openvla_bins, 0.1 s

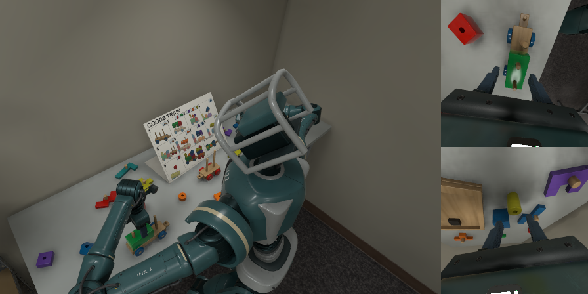R 148 -117 1461, 10 27 96, -95 -25 17, 49. L -287 283 906, -8 74 66, 65 54 -53, 62. Base. Camera 938, 8 -75 -66

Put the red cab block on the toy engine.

128 128 128 128 128 128 115 125 116 132 127 138 137 144 128 128 128
